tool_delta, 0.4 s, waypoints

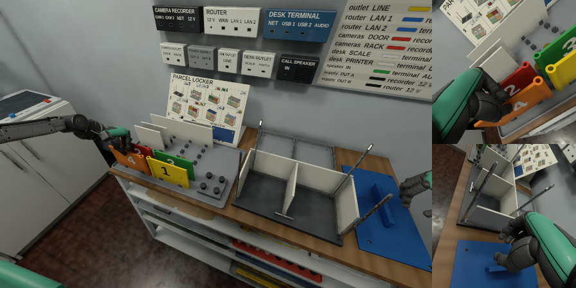R 500 420 226, 0 100 0, -70 0 71, 25, tips 15 27 124, 21 67 126, 4 67 125, -12 67 122, -27 70 109. L -358 492 510, 0 100 0, -43 0 -90, 1, tips 15 -36 125, 21 -52 126, 4 -52 124, -13 -50 122, -28 -50 109. Base. Head 15 40. Camera 612, -1 67 74, 100 1 0

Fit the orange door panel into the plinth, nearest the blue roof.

R500500500500500500499t500500500i500500500m500500500l500500500 L499500497500500506499t502481493i500506497m500501499r501503499l500500500 B500500500
